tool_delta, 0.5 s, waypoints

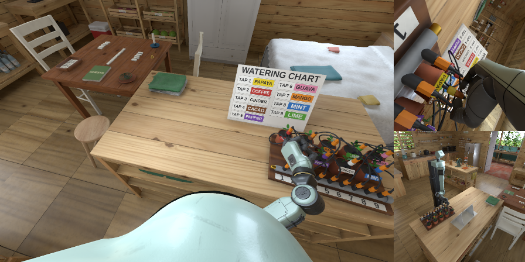R 453 562 355, 82 15 55, -56 0 83, 14, tips 22 34 129, 23 81 131, 8 53 90, -13 48 79. Base. Camera 1522, 0 79 61, 100 0 0

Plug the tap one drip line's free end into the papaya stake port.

R490500483500500500499t500500500i500498500m500500500r500500500 B500500500
